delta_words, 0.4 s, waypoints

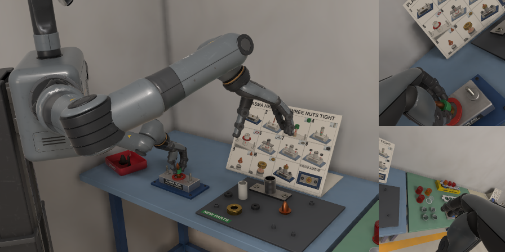R 144 414 1038, 0 100 0, 99 0 16, 96, tips 17 -13 122, 29 106 123, 6 107 125, -18 107 121. L -94 784 1612, -1 100 1, -65 0 -76, 17, tips 17 -30 123, 25 -63 124, 6 -63 124, -13 -42 56. Camera 853, -2 35 93, 100 7 0

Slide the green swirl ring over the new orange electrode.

R away 1 tipaway 0 L down 8 tipaway 0 close 15t501490497i500505499m500504498r500500501
